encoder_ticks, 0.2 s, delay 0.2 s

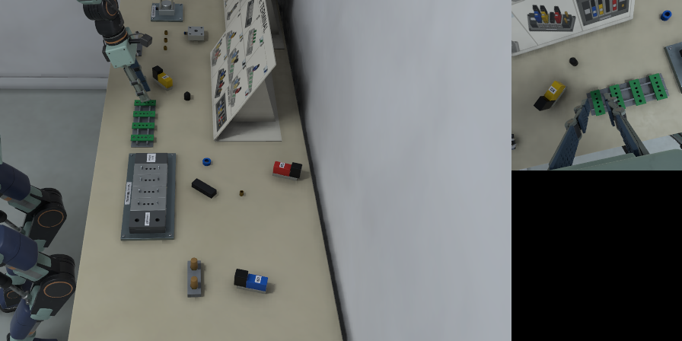R joints -32 30 -9 122 -28 15 66, 485 142 61, 31 -8 -95, -26 -96 0, 34. Torso joints 330. Camera 274 -1237 1157, 27 65 -71, 94 -32 7
1683,2392,1944,3436,1728,2223,2803,34,330

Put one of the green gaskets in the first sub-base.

1668,2422,1927,3434,1724,2195,2816,34,330
